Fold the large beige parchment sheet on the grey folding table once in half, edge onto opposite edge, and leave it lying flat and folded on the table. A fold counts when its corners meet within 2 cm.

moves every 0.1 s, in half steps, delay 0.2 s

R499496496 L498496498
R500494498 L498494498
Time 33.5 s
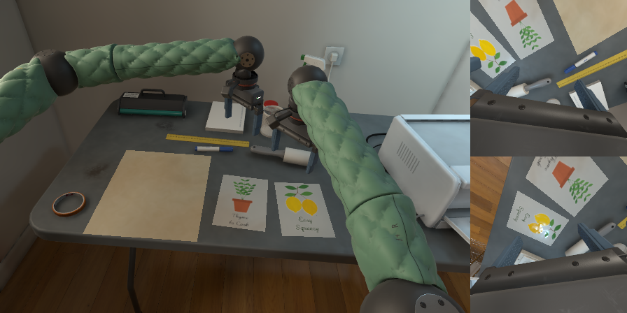C539 R545632409500600500434500575110e553591283 L511629445500600500434500575110e386590437

R500486498e493500515 L500488498e517498495
R498478498e493488513 L501476496e517486495
R499466496e493480513 L499466496e515478497
R499458496e493474513 L498458498e515472497
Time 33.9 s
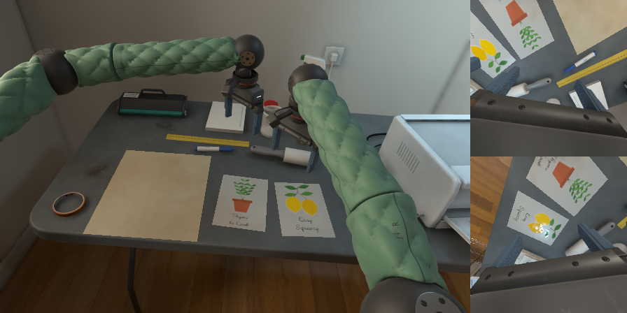C539 R545630409500600500434500575110e553589283 L512627445500600500434500575110e386587437

R498452498e493464515 L498450498e517464497
R500446498e491462514 L499446496e519460498
R500444498e491462514 L500446498e517462495
R501452496e491468514 L500452498e519468498
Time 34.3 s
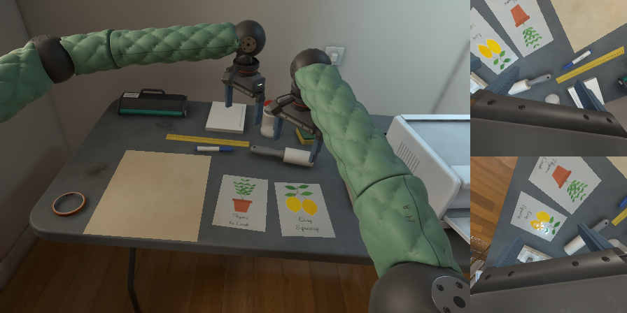C539 R545620409500600500434500575110e553580283 L511617445500600500434500575110e385578437

R499460496e493470515 L501458496e517470497
R498456498e493466515 L501454496e517464497
R498452498e491464514 L498452498e517464497
R499450496e491464514 L498450498e515464497
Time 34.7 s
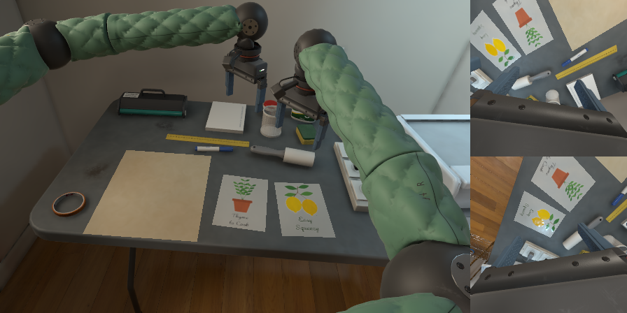C539 R545610409500600500434500575110e553570283 L512608445500600500434500575110e386569437

R501458496e493472515 L499458496e517470497
R500458498e491470514 L501458496e517468497
R500456498e491466514 L500454498e517464497
R499452496e491464514 L498452498e517464497
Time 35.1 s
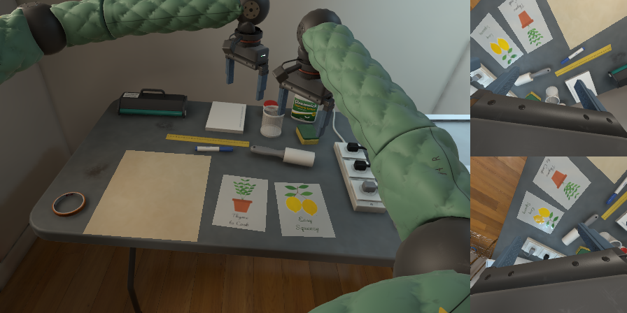C539 R545601409500600500434500575110e553561283 L512598445500600500434500575110e386560437

R499454496e491468514 L499454496e519466498
R498454498e490466516 L499454496e519466496
R498458498e490470516 L501458496e519470496
R500458498e490472516 L500458498e519472496
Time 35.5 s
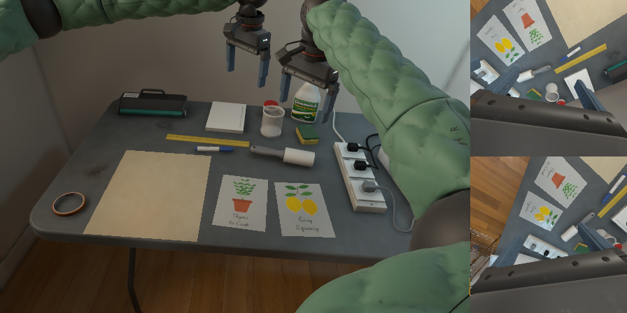C539 R545591409500600500434500575110e553552283 L511589445500600500434500575110e385550437

R501464496e493474515 L500462498e517472495
R499460496e493472515 L498458498e517470497
R499456496e490468516 L499454496e517466497
R498450498e490464516 L499450496e519464496
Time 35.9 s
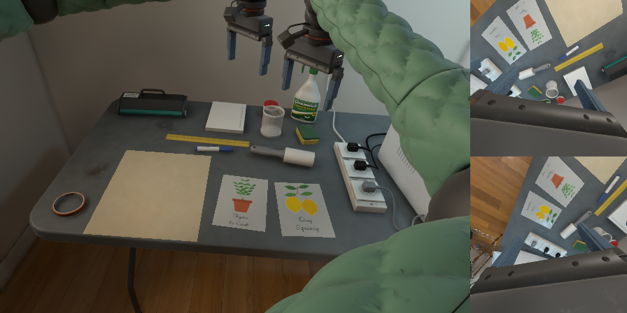C539 R545582409500600500434500575110e553544282 L511579445500600500434500575110e385542437

R499452496e490464516 L499454496e519464496
R499460496e490470516 L501460496e519470496
R500470498e490478516 L501470496e519476496
R500480498e490486516 L501478496e517484497
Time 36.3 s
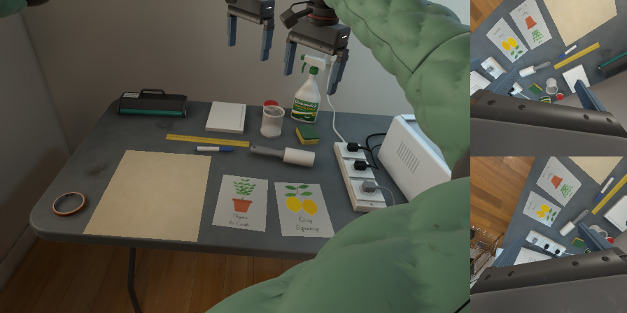C539 R544574409500600500434500575110e553534282 L511572445500600500434500575110e385533437

hold
hold
hold
hold
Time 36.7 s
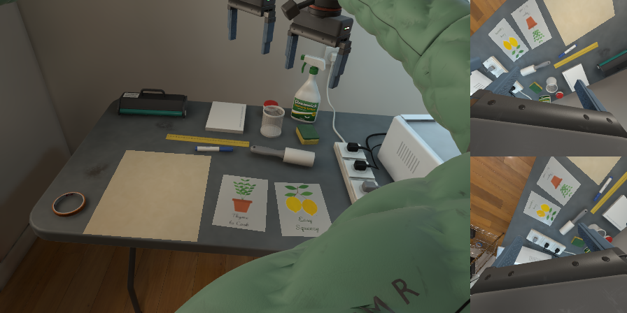C539 R545573409500600500434500575110e553532282 L511570445500600500434500575110e385530438

hold
R498506498504492501500 L490516500501506494500
R498522500508484502500 L480542506502514488500
R497538504509476504500 L468568508506522483500
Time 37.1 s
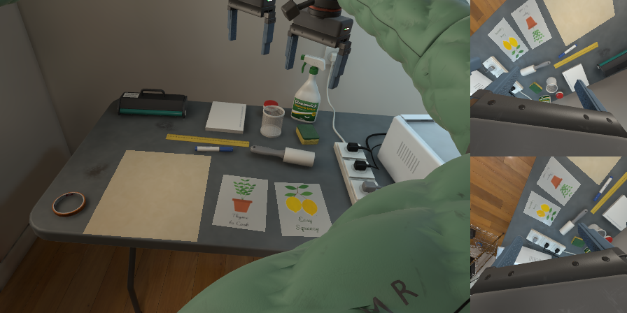C539 R545573409500600501432499573110e553532282 L511571445502600500435501576110e383531438

R494548507511468504493 L462580504508526479496
R490550508513466505500 L460582498511526478500e431550508
R488548508513466505484 L459578489511526476489e427548505
R488546508513466505500 L459572481513526476500e424544503
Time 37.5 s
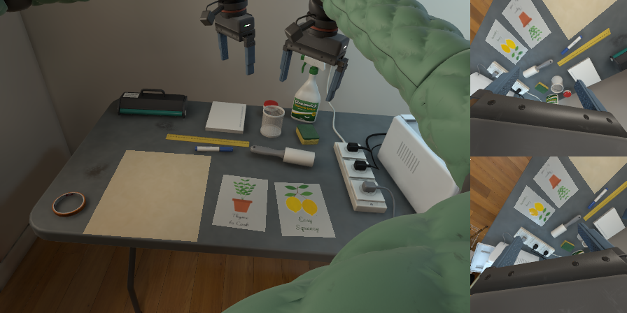C539 R543584411496600508418492556103e555540279 L503588447516599504450505587106e367541441

R486552509513466505491e492550507 L456572476517526477494
R483544513514468503500e491536514 L459560473519524477500
R479548512514466503492 L456562464519524477493
R477546512513466505500 L458558458519522477500
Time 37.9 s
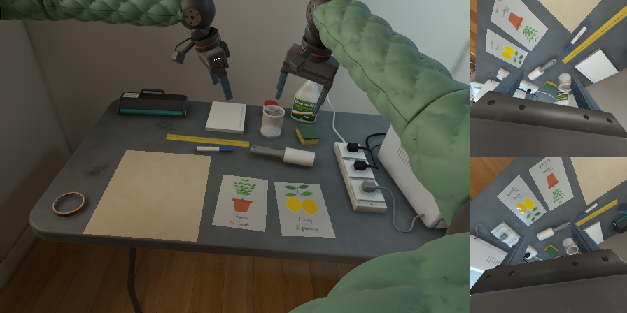C539 R540594414490598516407485532085e555548278 L494604442535593511469500595093e348548441

R477544514513466505491 L456552454523520478492
R475544513511468504500 L458548448525518479500
R472546515511468504491 L457546442525518479493
R470544516513466505500 L456544438526518481500
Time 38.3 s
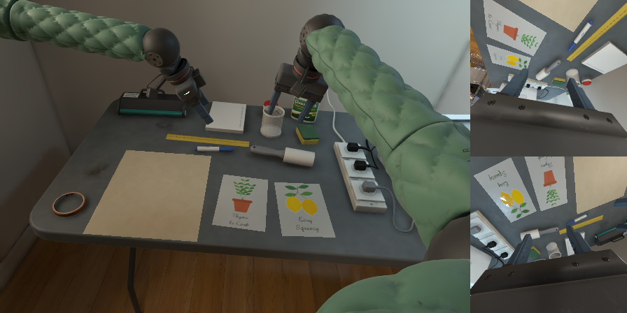C539 R535605417482596521402480506068e554558278 L485617433552583519483488598078e331556438

R470544516513466505491 L457542434528516481492
R468544516513466505500e474540527 L457540430530514482500e462532484
R466542517513466505491 L456540426532514484492
R466542517513466505500 L457536422533512487500
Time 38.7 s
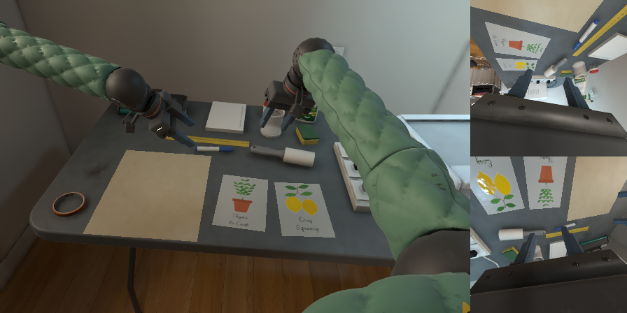C539 R528616421472593524405477479050e551567281 L475627419566570528492469595063e319562434

R464544517513468505491 L458536418533510487492
R462540517513468505500 L460534418535508487500
R462540517513468505491 L460534416537506489491e503556486
R459542518513466505500 L459536412536502493500
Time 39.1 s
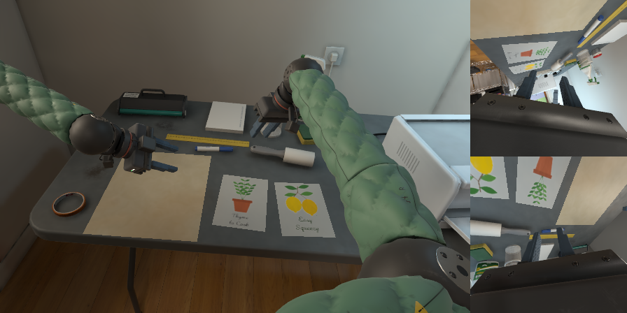C539 R521625426462589525415477453032e546575285 L465635402575554538495447585047e313573430

R459540518514466503491 L461536412538500496497
R459540518514466503500e457528542 L465538415539498498500
R457538518513466505500e454526546 L466538417536494501500
R456540517513466505500 L469542422536490505500
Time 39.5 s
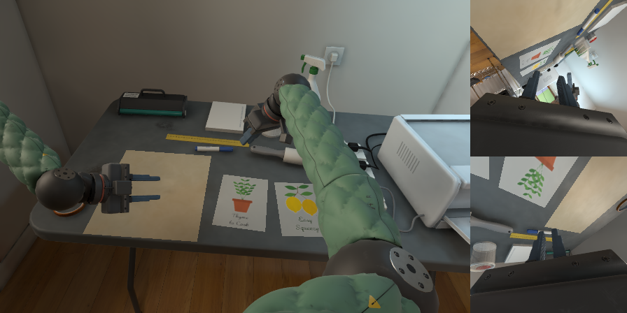C539 R512635430454586523430481431014e539583291 L457644384577539551493426567035e317588426

R456540515511468504500 L472544431535488507500e557588471
R456538515511466504500 L476546438534486511500e559584470
R456538515513466505500 L478548446532484513500e561582464
R456538517514466503500 L483548456530480514500
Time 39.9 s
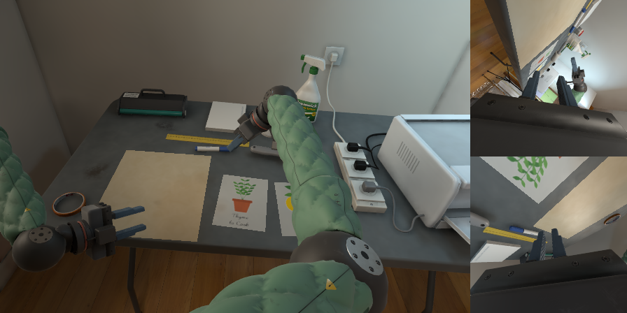C539 R502645434445582517451485414014e530588298 L450654369570528566493411545035e328607420

R454540515514466503500 L485548462527480516500e541580449
R454538515513468505500 L490544471523482515500e516576444
R456536513513468505500 L492542480518484514500e499566445
R461534510512470502500 L493542484511490508500e484552450
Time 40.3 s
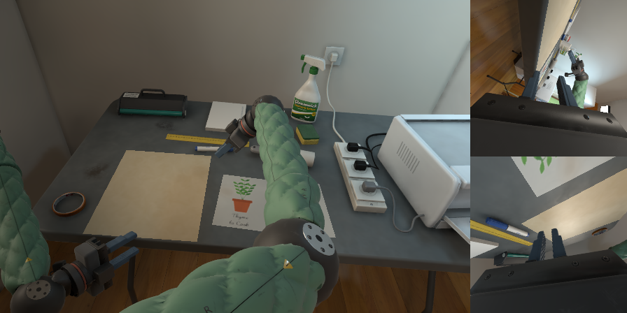C539 R493654439439578510475493403014e519593307 L447664361557520580498403525035e336625409

R466528507510476502500 L494536489e473534462
R468526506506484501500 L495522493e480518479
R472522506502492500500 Le495504495
R485510503 L502496498
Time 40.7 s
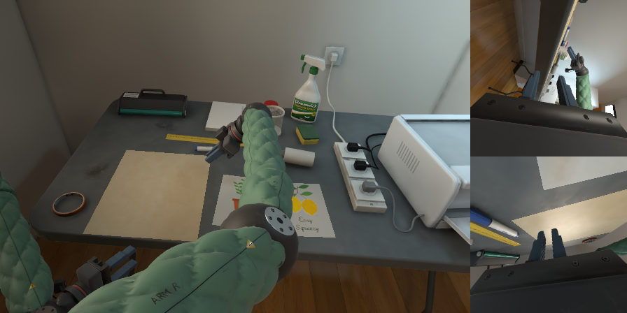C539 R485661441436576504494500400014e509595315 L446673359553518583501402520035e332634400

hold
hold
R499496496
hold
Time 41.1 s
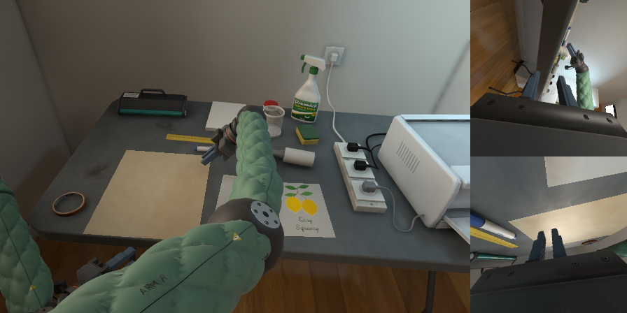C539 R483663442436576503495500400014e506595316 L446672359553518583501402521035e332634400

hold
hold
L501494496
hold
hold
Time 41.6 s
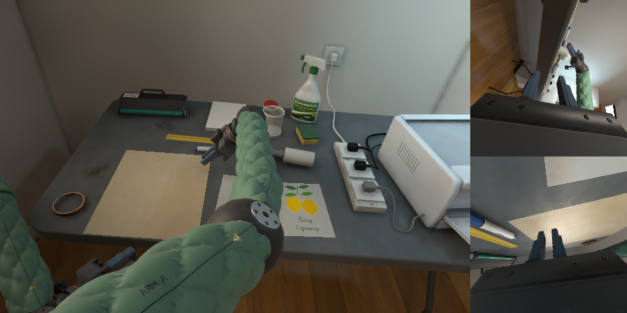C539 R483664442436577503495500400014e506595316 L446672359553518583501402521035e332634400

L498498498
hold
R498502498 L500498500
R497514495 L499498504e489500496
R495524495 L498498510e477500491
R497526495 L498498512e477498493
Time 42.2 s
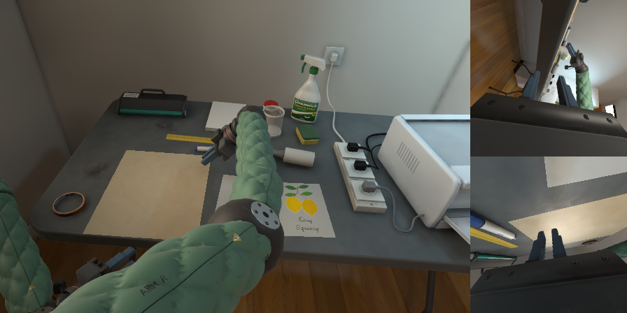C539 R483665442436576503495500400014e505595317 L446672359553518583501402521035e331634400

R497524495 L499496516e482496498
R499522496 L499498516
R500514492 L501498516
R501508484502502498500 L500498518
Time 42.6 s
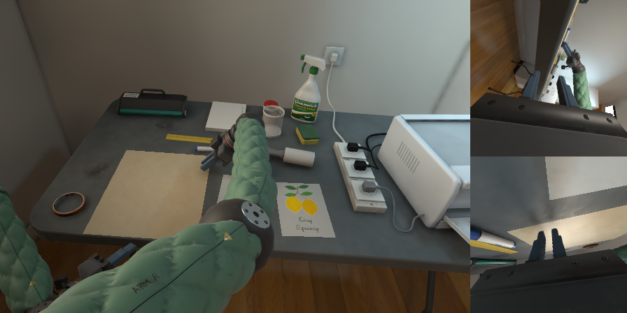C539 R482671442436576503495500400014e502597318 L446672362553518583501402521035e327633399

R500508471 L501498516
R500508461 L501498516
R498508461 L501498515
R497508465 L500498512
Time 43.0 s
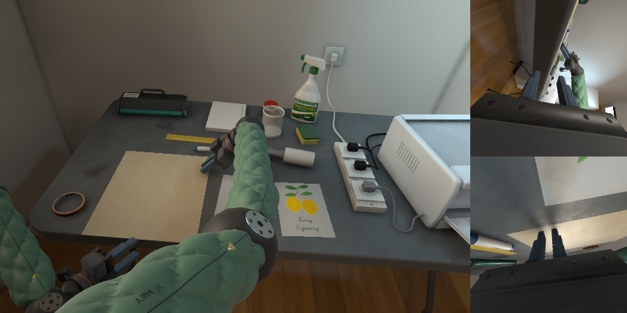C539 R482671439436576505494501400014e508600312 L446672366553518583501402521035e325631401

R495508474
L500496502
hold
hold
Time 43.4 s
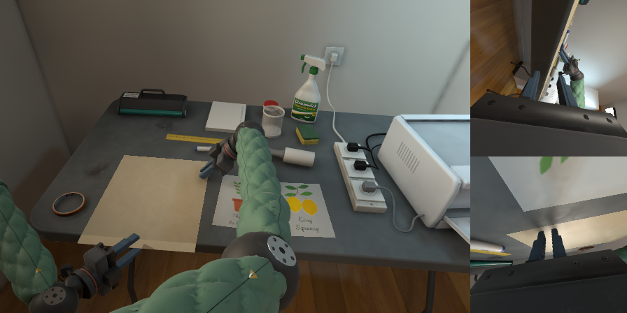C539 R482671433436576505494501400014e512603307 L446672369553518583501402521035e325630401

hold
L501498496500500500465
R499508494
hold
hold
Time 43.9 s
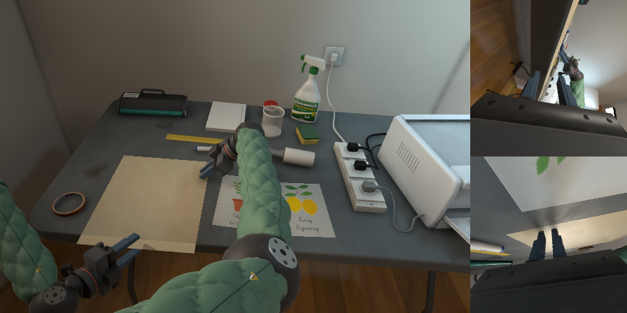C539 R482671433436576505494501400014e512603307 L446672369553518583501402521016e325630401

L498494500496500501500
R499508496 L500490500485500501500
L500484500477500503500
R499506496 L500478502469500504500
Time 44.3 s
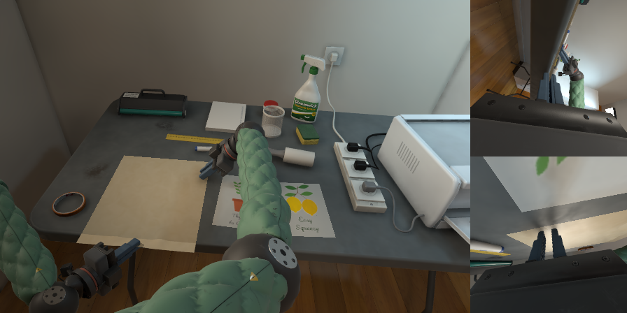C539 R482671433435576505494501400014e512603307 L446672369553520582501403523001e324629402

L501472504465500503500e487468524
L501472504463500500500e486464526
R499504496 L501470506463500500500e483460525
L500470508463500502500
